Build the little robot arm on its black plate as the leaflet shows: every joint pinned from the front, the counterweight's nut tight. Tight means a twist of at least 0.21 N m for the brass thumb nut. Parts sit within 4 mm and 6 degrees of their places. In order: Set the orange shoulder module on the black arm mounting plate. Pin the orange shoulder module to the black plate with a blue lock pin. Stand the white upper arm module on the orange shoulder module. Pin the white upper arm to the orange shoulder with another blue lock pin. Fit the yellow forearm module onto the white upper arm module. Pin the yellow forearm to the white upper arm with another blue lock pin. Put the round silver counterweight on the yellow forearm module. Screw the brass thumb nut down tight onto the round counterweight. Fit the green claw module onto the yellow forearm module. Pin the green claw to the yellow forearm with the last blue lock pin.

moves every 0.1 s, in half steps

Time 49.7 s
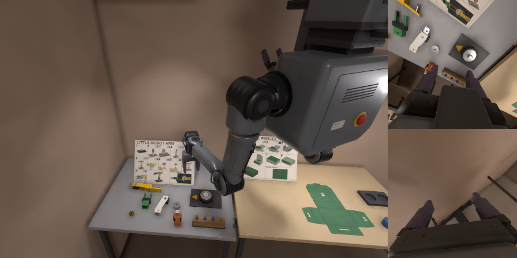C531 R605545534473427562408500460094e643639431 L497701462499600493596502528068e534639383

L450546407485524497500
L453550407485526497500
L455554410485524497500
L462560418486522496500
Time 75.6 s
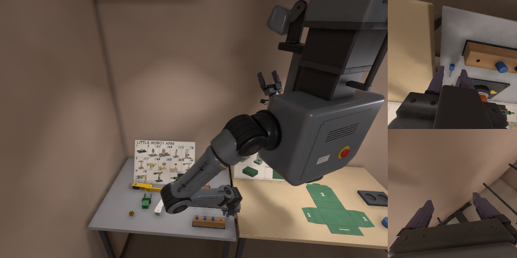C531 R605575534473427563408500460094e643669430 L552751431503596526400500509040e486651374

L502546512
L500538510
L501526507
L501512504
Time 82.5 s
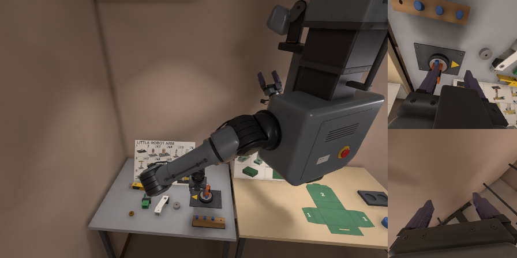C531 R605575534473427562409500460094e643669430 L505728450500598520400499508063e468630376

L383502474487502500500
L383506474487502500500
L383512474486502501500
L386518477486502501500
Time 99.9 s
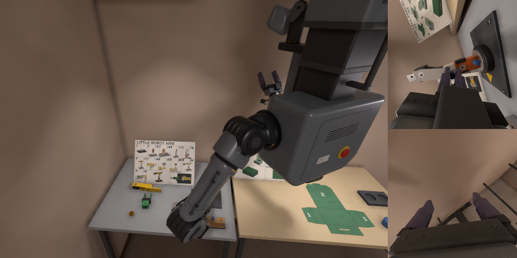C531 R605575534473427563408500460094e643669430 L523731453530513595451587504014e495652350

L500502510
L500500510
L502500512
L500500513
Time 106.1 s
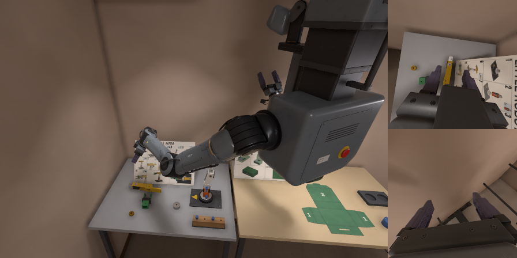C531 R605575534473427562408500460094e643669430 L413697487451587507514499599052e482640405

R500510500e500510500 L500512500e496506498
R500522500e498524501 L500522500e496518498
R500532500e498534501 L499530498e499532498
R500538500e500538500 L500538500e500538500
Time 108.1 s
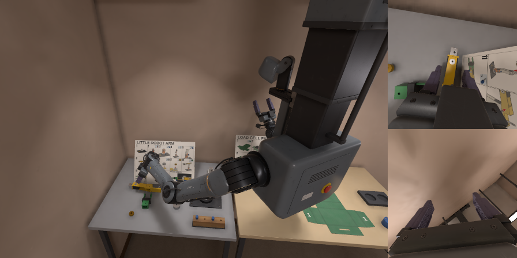C531 R605618534473427562408500460094e643710429 L413741487451587507514499599052e481679405

R500536500e498540501 L500536500e499540498
R500530500e495540507 L500528500e499540498
R500518500e496530508 L500518500e499530498
R500508500 L500508500e500514500
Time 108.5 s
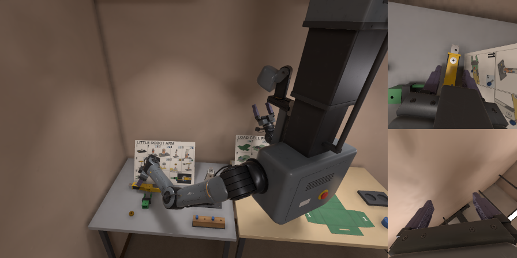C531 R605623534473427562408500460094e643718431 L413746487451587507514499599052e481688405

L498502501
hold
hold
hold
L491518502498500501500
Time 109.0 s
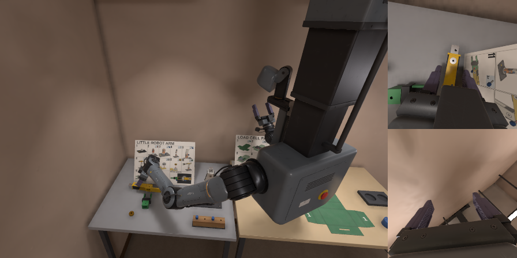C531 R605623534473427562408500460094e643718431 L413746487451587507514499599052e481688405

L480534504
L474540503
L474540503
L481534502
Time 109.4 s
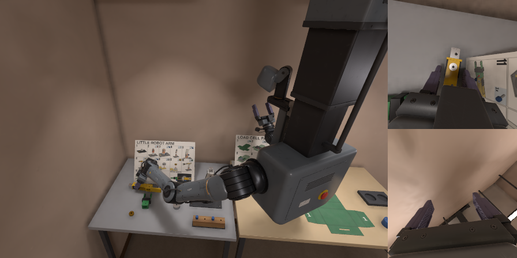C531 R605623534473427563408500460094e643718431 L407754488450587507514500599052e481684411

L488524502
L493512501
hold
hold
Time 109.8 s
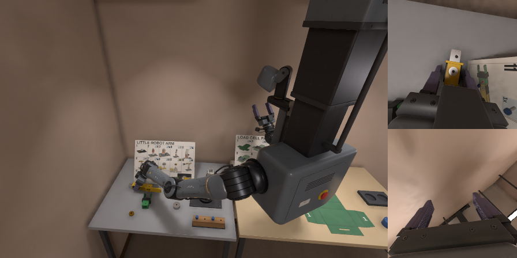C531 R605623534473427563408500460094e643718431 L406758488450586507514500599052e481683414

L500500500500500500460
L500500500500500500460
L501500502500500500460
hold
L500500500
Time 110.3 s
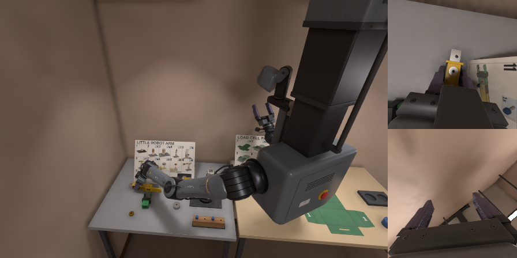C531 R605623534473427562408500460094e643718431 L406758488450587507514500599036e481683414

L500500500500500500461
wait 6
R500496500 L500496500
R500482500e500482500 L500482500e500482500
R500466500e500464500 L498464501e500462500
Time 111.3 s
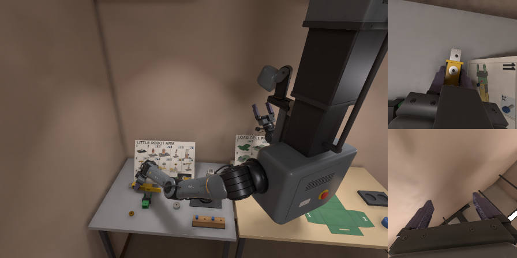C531 R605622534473427563408500460094e643717431 L406756488450586507514500599036e481681414

R498454501e498458501 L498452501e497456497
R498452501e497460505 L500450500e498462494
R500456500e498460504 L499454498e499462496
R500464500e500460497 L500464500e500460500
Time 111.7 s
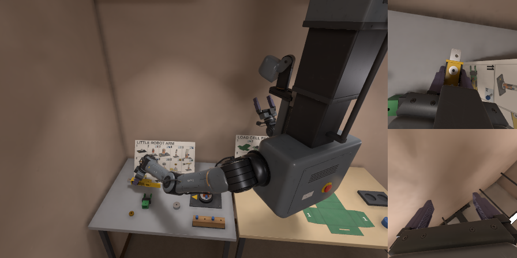C531 R605611534473427563408500460094e642707432 L406745488450586507514500599036e481672413

R500478500e505464491 L500478500e502462506
hold
hold
hold
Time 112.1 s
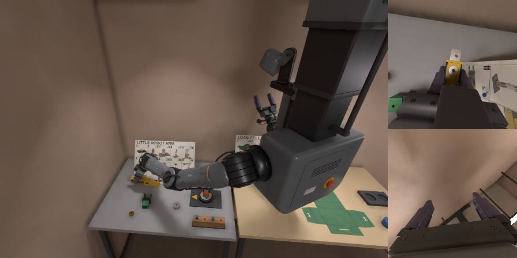C531 R605609534473427563408500460094e643703430 L406743488450586507514500599036e481667414

hold
hold
L522486498508498501500
L543470493517496505500
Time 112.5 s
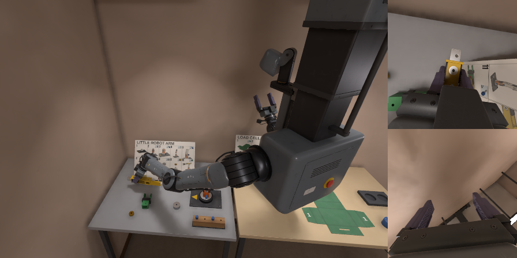C531 R605608534473427562408500460094e643703431 L408741489450586509513497599036e481670410

L558462486526496507500e503554392
L568452489538494508500e506548384
L574442489549494509500e513540376
L578436491559494509500
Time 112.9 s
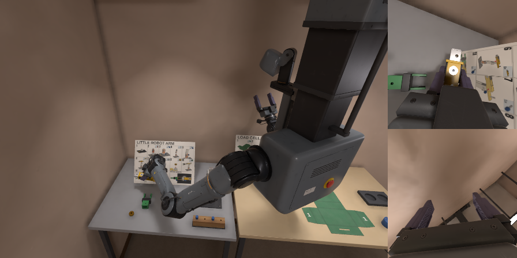C531 R605608534473427562409500460094e643703431 L422731486444577529510471595036e483681385

L581436491563494505500
L579436493564496502500
L576434492564500500500
L576434492564502497500e519496415
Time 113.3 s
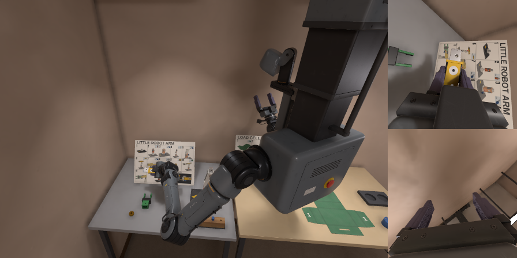C531 R605609534473427562409500460094e643703431 L440717483442555560508430571036e486683361

L578434491565504494500e526498427
L581432489565506494500e538506439
L585428485563508492500
L590426484559512491500
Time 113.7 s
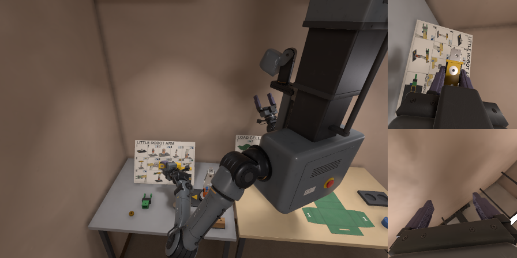C531 R605609534473427562408500460094e643703431 L458702481448524582505405531036e493683346

L593426481552512491500
L595430480541512493500
L599438479525508495500e540508473
L599444479e545512482
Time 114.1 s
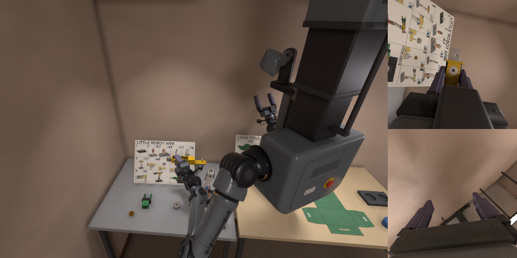C531 R605609534473427562408500460094e643703431 L480686476456501590500400501036e503685338

L598454478e557518487
L596466479
R500500500 L582496480
L563522485
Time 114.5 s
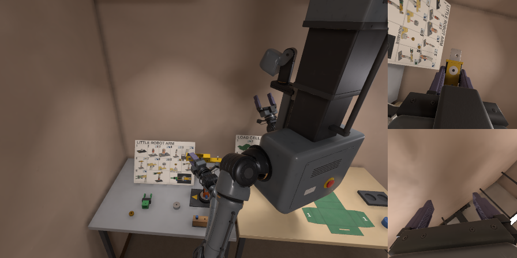C531 R605609534473427563408500460094e643703430 L500680470455501590500400501036e517689335

L535538492
L512544498
L501530502
hold
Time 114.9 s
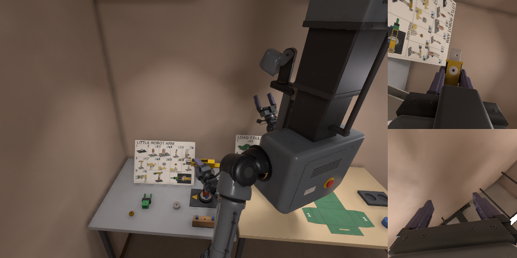C531 R605608534473427563408500460094e643703431 L505688469456500590500400500036e521690333

L500500500
hold
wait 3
L500502500
L499506498
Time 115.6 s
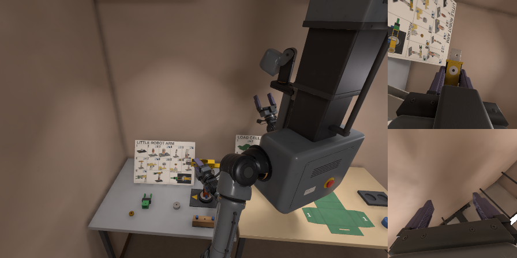C531 R605608534473427563408500460094e643703431 L505688469456500590500400500036e521690333

L500510497502502499500
L500510500
L500510500
L500510500
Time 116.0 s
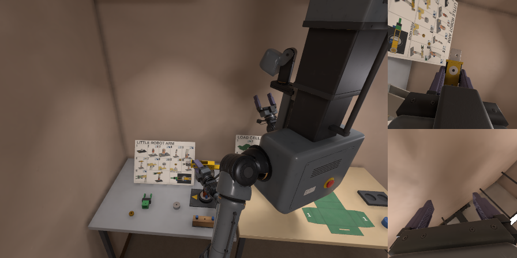C531 R605608534473427563408500460094e643703431 L505691469456500590500400500036e521689333

L500512500
L500512500
L500510500
L500510500
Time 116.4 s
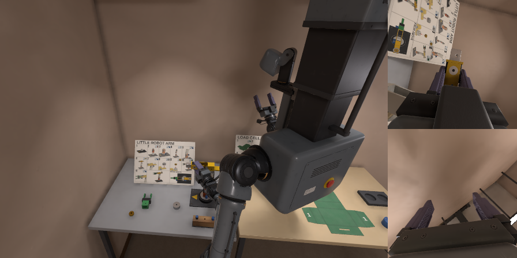C531 R605608534473427563408500460094e643703431 L505693469456500590499400500036e521689333

L500510500
L500510500
L500512500
L500512500
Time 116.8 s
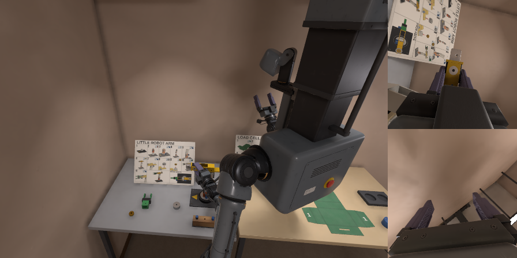C531 R605608534473427563408500460094e643703431 L505696469456500590500400500036e522689333

L498510501
L498508501
L500508500
hold
